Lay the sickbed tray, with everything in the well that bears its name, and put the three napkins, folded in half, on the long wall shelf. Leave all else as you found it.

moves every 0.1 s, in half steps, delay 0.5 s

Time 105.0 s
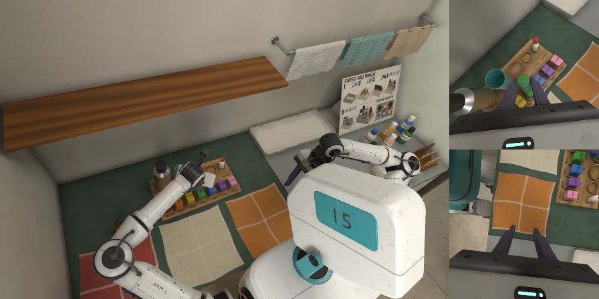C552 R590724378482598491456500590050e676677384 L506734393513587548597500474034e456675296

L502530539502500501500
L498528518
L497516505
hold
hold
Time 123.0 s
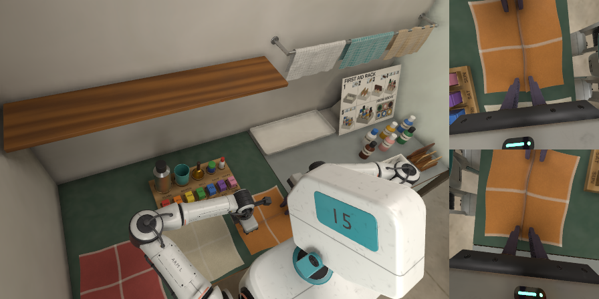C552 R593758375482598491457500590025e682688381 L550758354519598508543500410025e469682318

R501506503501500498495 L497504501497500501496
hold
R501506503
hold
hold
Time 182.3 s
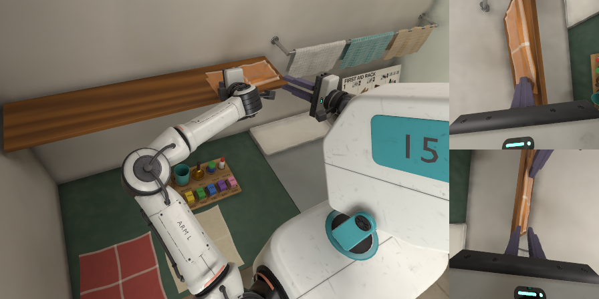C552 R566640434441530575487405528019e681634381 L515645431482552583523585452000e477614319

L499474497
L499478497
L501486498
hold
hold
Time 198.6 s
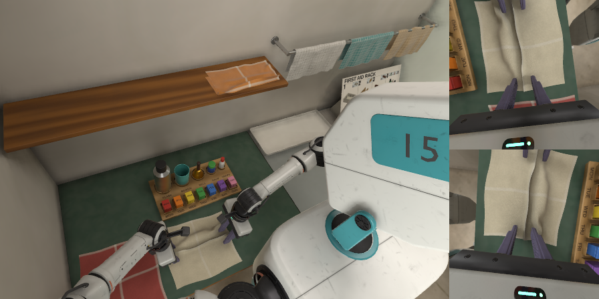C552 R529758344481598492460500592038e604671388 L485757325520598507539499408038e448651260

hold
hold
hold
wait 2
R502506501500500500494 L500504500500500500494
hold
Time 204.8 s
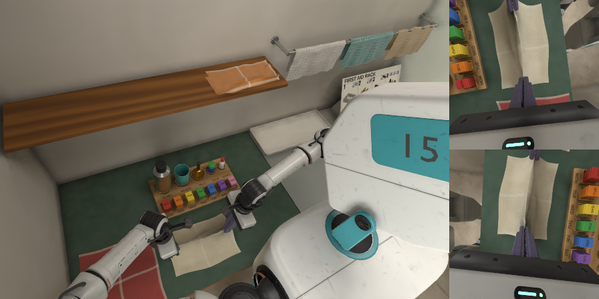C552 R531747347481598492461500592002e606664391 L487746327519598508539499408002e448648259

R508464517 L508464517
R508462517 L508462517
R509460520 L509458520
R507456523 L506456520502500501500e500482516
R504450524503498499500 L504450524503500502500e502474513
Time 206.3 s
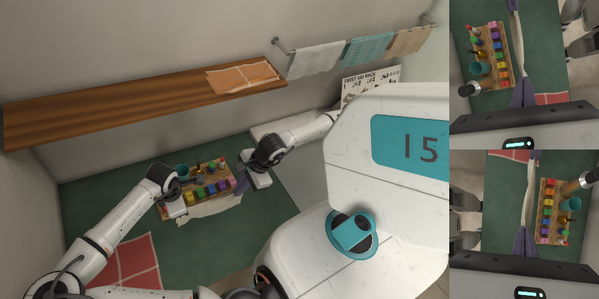C552 R535707365479598499460492592002e617642398 L491706345516598514539507408002e448636267

R491426530510500503500 L491426530510500503500e505474510
R490426529511500505500 L490426529511498505500e506472509
R488426530515500507500 L490424529515498507500
R488426530516500508500 L489424526516500508500
R487424529517498506500 L486424527516500508500
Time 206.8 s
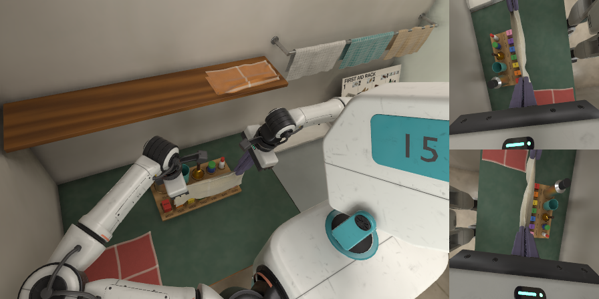C552 R533686373475597506460484590002e619631398 L489685354512597522539516409002e448629270

R484424530519500507500e498454485 L485426528518498509500
R482424529520500510500 L482424529520498510500
R481422528523498512500 L482424526522500511500
R479422527524500510500 L482424526524500510500
R478424529526500511500 L479424527526498511500e504484486
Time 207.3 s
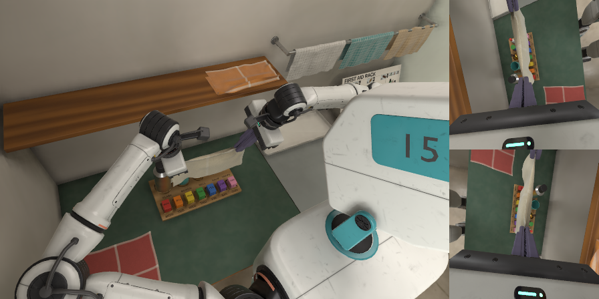C552 R530665382469594518461470587002e619620396 L486664361507594535539529413002e450622272

R478426529526500511500 L474426527526498511500e506482487
R477428530526500511500 L475430529525500513500
R473434533526498511500 L472434530525500513500
R466444536525498513500 L468442534526498511500
R462450540525500513500 L460448539526498511500
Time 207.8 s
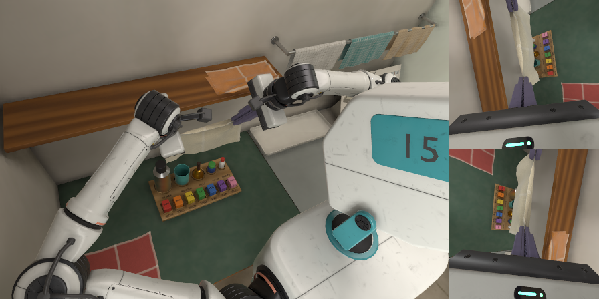C552 R524643390461585536464450579002e618609391 L481642369498585553536550421002e451617272

R455458543526500511500 L455458543526498511500
R450466547525498513500 L453468546526498511500
R447476552523498512500 L448476550523500512500
R446482554523498512500 L445482551522500511500
R446488554522500511500 L447488552522498511500e496512502
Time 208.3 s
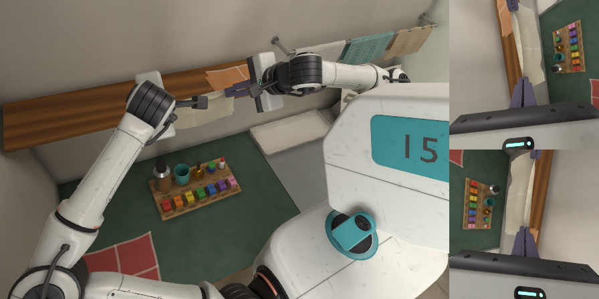C552 R516625399452569554470429564002e617602387 L473624378489569571530571436002e452614270

R449492553518500509500 L450490551520498510500
R454496552515498509500 L454492552516500508500
R459502552512498507500 L459498552513500506500
R463504553509500505500 L463502553510498503500
R465506549507500504500 L467504550508498502500
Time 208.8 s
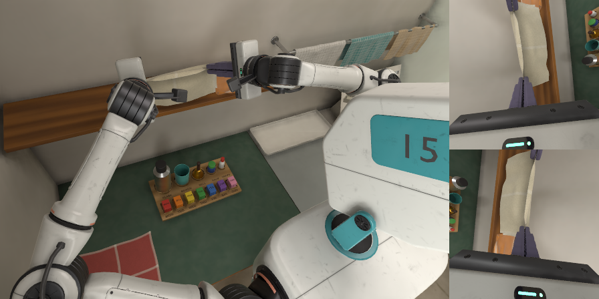C552 R500617414445548568479413544002e609603386 L457617393481549585521587455002e451618270

R469506547507500504500 L469506547508500502500
R472508546505500503500 L472508546505500503500
R476508539503500502500 L476508539503500502500
R481506531503500502500 L481504531503500502500
R486504522 L485502521
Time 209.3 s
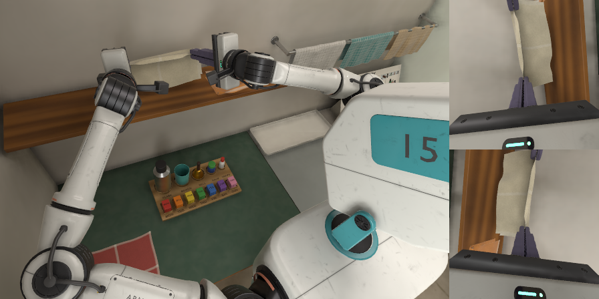C552 R490616427443538572483408535002e603607385 L447616406479539590517592464002e451621276

R491502515 L491500515
L496500507
R499500502 L499500502502500501500
hold
hold
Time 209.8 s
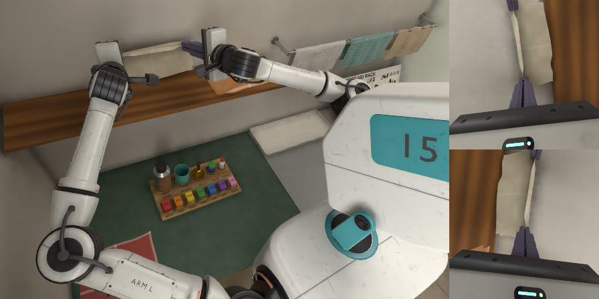C552 R483618438442534574485406531002e597611385 L440618417479535591515593468002e452622284

hold
hold
hold
R499506502 L499506502
R499514502 L499514502
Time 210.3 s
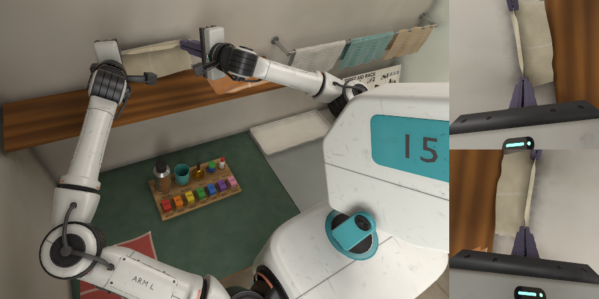C552 R482618439442534574485406531002e595612384 L439618418478534591514594468002e453623286

R501520498 L501520498
R503522495 L502520492498500499500
R506520490498500499500 L506518487e496500488
R508518486 L507518485498500499500e496498484
R507518485498500499500 L507518485497500498500
R507518485497500498500 L508518484
R509518485 L510520483497500498500
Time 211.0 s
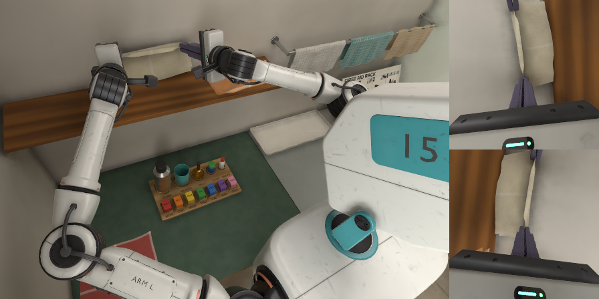C552 R482621439442534574485406531002e596613385 L439621418478534591514594468002e452624285

R510516483497500498500 L509520482
R509518482 L508518484498500499500
R509518482497500498500 L508518484497500498500
R508518484 L509518482
R508518484497500498500 L509518482496500500500
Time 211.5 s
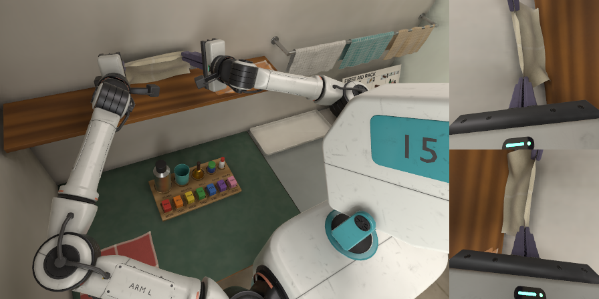C552 R484626436442536573484407533002e598614386 L441626414479536591516593466002e451624281

R509518482 L509518482
R509518482498500499500 L509516482497500498500
R508518484497500498500 L508518484
R508518484e506496501 L508516484498500499500
R508518484496500500500 L508516484497500498500
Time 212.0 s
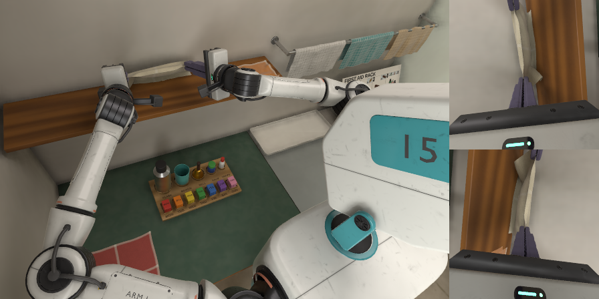C552 R486631431442539572483408535002e600615388 L443631409479539590517592464002e450626277

R508516484 L508516484
R507516485498500499500 L508518484498500499500
R507516485498500499500 L507518485498500499500
R507514485497500498500 L507516485496500500500
R508514486 L507514485
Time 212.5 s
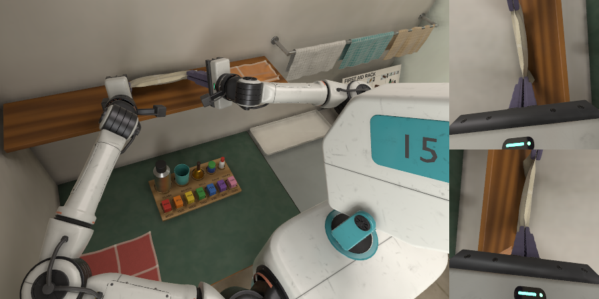C552 R489636426443541571481409538002e602615389 L446636404479542589518591462002e449628272

R507514485498500499500 L506514487498500499500
R506514487 L507514488
R507514488498500499500 L507514488498500499500
R507514488497500498500 L507514488
R506512487 L506512490498502499500
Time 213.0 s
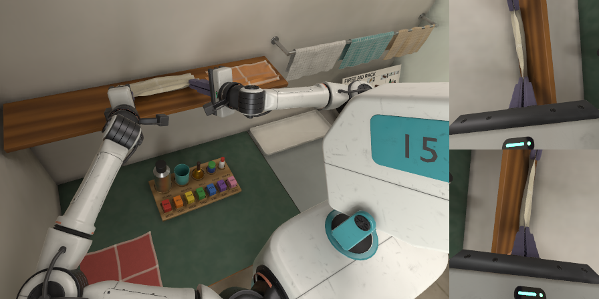C552 R491641422443544570481410540002e603616390 L448640400480544587519589459002e448629269

R505510489 L503508490
L501504494498500499500
L501502498
hold
hold
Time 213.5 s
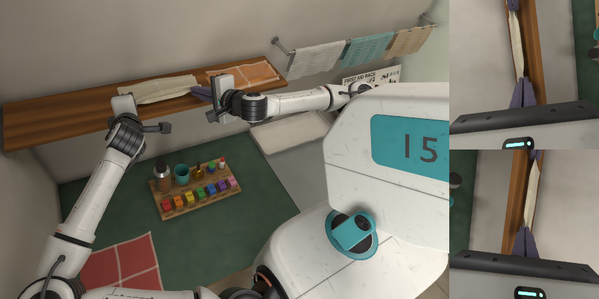C552 R493645418444545569480411542002e604616390 L450644396480546587520589458002e448631266

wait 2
R500502500498500499514 L499498502500500500515
R499498502498500499512 L499494502500500500512
R499494502 L498492503
R498492503 L498492503
hold
R501500498 L501498498
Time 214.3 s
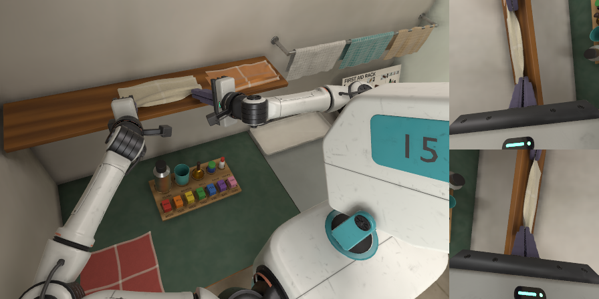C552 R493645417443545569480411542002e605617390 L450645395481546586520588457002e448631265

R503498495 L503496495
R505494489 L503492490
R507490485 L507490485
R508488484500500500505 L508488484500500500505
R509488482 L509488482
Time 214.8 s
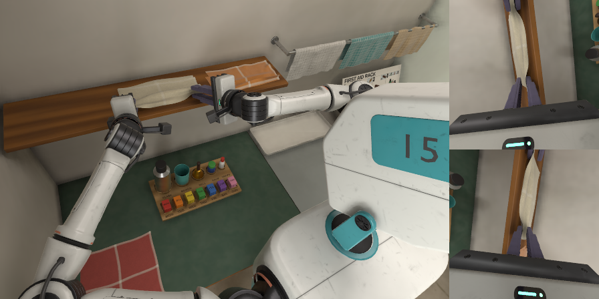C552 R493644417444546569480412542014e604616390 L450644396481547586520588457014e448631265

R509488482500502500503 L510490483500500500503
R509488482 L509490482
R509488482 L509488482
R508488484 L509488482
R508490484 L508490484
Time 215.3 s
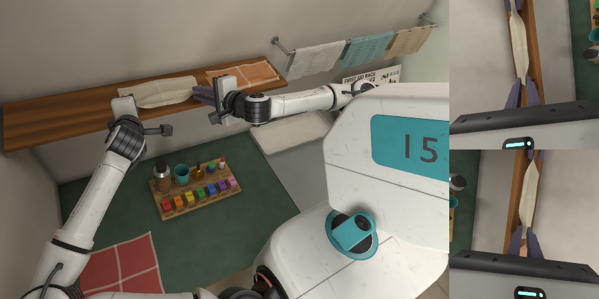C552 R494642414444546569479412542014e605615390 L451642393481546586520588457014e448630263

R507492485 L506492487
R505494489 L506494490
L503496495
R500498500500500500504 L501498498500500500504
hold
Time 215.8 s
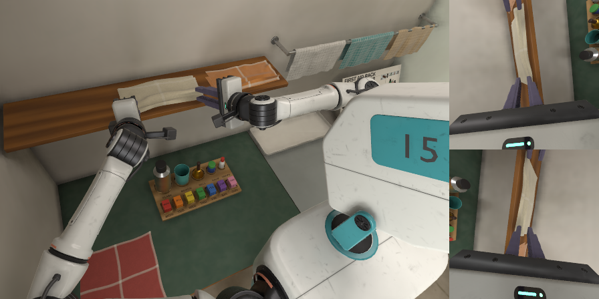C552 R497639409444546569480412542017e606612389 L454639388481546586520588457017e448630259

hold
hold
R500500500500500500504 L500500500500500500497
R500500500500500500504
R500500500500500500504
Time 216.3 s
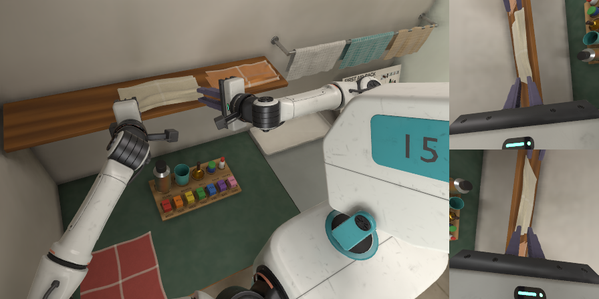C552 R498638407444546569480412542017e606611389 L455637385481546586520588457017e448630258

R500500500500500500504
hold
R500500500500500500497
hold
hold
hold
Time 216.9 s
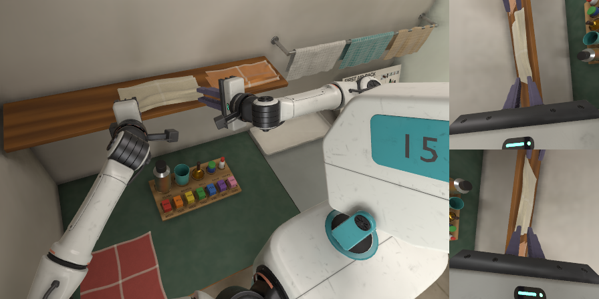C552 R498638407444546569480412542020e606611389 L455637385481546586520588457018e448630258

R509504496497498498500
R521508492490498497506
R540512489483496494500
R550520484478496494512
R550532476474494493500
R539546467469492493506
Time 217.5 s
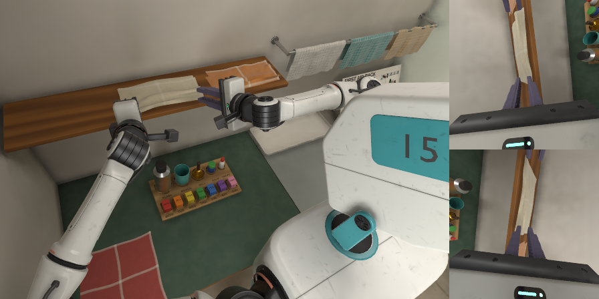C552 R498638407444546569480412542018e606611389 L455637385481546586520588457018e448630258

R521562459468490495500
R504574451469490497505e515532514
R492582448469490500500
R486584447471490501505
R484584446473490502500
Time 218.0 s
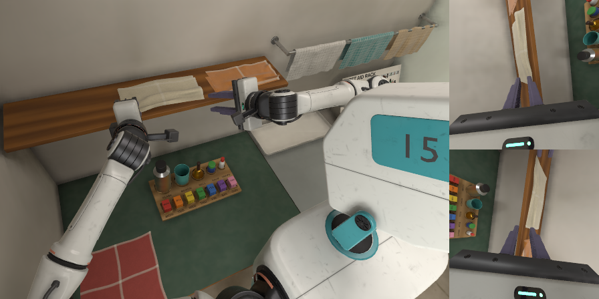C552 R508642403444559558474421556030e616613392 L455637385481546586520588457018e448630258

R484584446473490502506
R483582447473492502500
R483582447473492502505
R481582446472492504500
R483582447472494504504 L499500502498500499497
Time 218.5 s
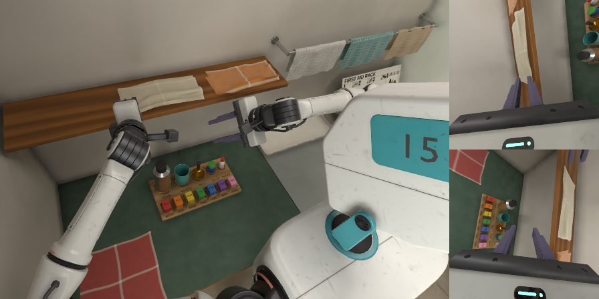C552 R510663389441574532466441573046e619623396 L455637385481546586520588457018e448630258

R483582447472494504500 L495496509496498500500
R483582447472496504504 L490492517493496500490
R480578448475496503500e492558490 L483488527488492500500e504470543
R477574446478496505503e487556487 L478486536486488501500
R473568444480498506500 L478488536485486502500
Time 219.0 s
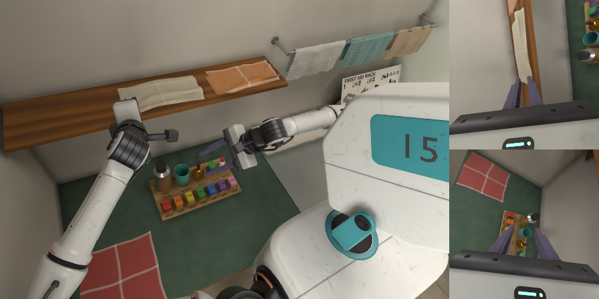C552 R505686374438578507461461583057e617640398 L455637385481546586520588457018e448630258

R471566445480498506500 L482496533485486502500
R464560443484498507500 L485504528487484506500
R462556444486498508500 L488512523489484507494
R459552444489500507500 L489514522489484507500
R460544450491500506504 L490514520490486508500
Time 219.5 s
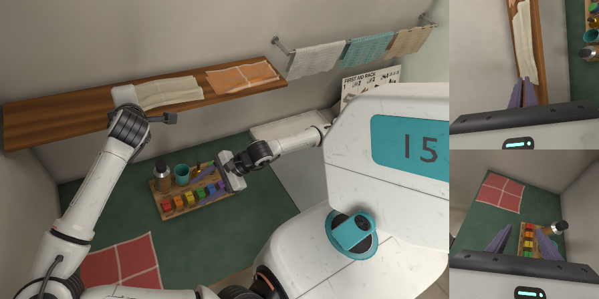C552 R499709359435575485458481589068e614658396 L451635391476554581523584451006e449624268

R474526470494500506500e483536473 L494508513494492506500
R491508492e503532480
R498500499e506532483 L500500500500498500500
R484516483499500502500e492536474 L498508508496494502500
R464534459494500506500e472536462 L491514518491490506500
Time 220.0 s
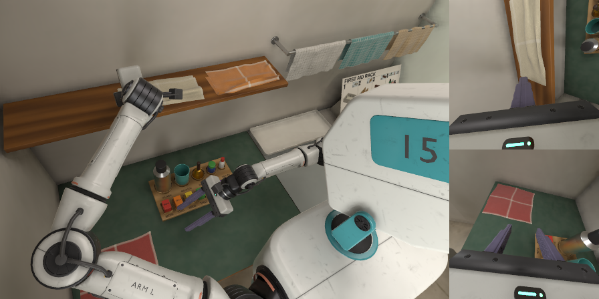C552 R489725343431567473457493590068e606673388 L447636399463563568527578444000e453618283

R453542446493500507500e463534454 L490518520489488507500
R452544445493500507500 L493520515491488506500
R451546442493500507503 L496518507495494504500
R453546443492500509500 L498516503
R455542447492500509500 L499514502500500500500
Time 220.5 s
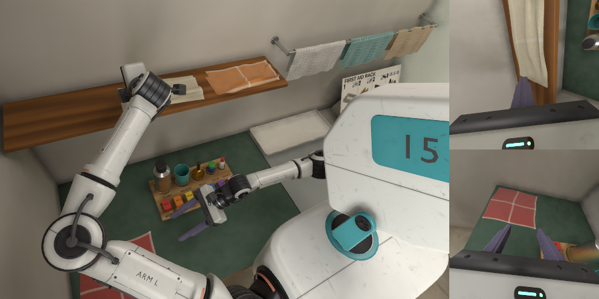C552 R484730337429565471457494590072e604683381 L446638401457564564528577442000e455616288

R458538453493500507500 L500512500
R468530464495500504494 L500512500
R479520478496502502500 L500512500
R487510490
hold
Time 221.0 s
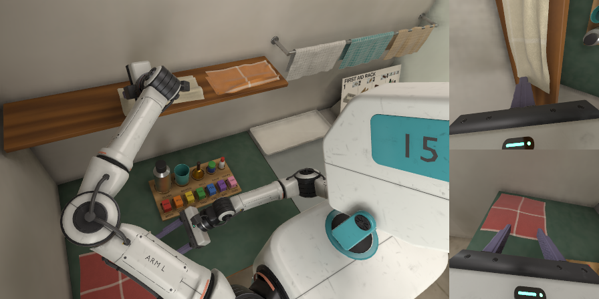C552 R471742321425557466457498590072e593692367 L445643404450566556529574439000e459615296

L500502500
hold
R500500500
hold
hold
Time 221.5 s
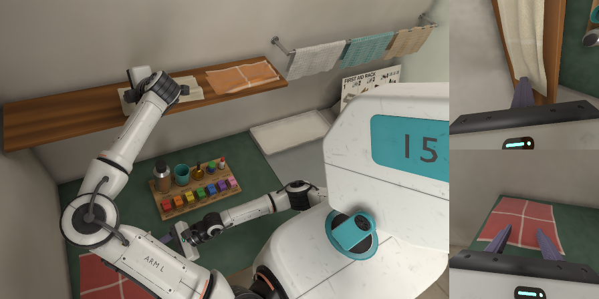C552 R463749313423552464458501591069e586693357 L445646404450566556529574439000e458616296

L490502494
L477502488
L464502483
L458502481
L454502479
L454502479
L454502479
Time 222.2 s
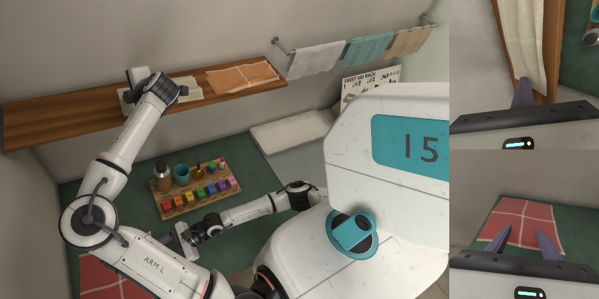C552 R463749313423552464458500591069e586693357 L443646404450566556529574439000e458617295

L454504479
L457504478
L455504477
L454504479
L454504479
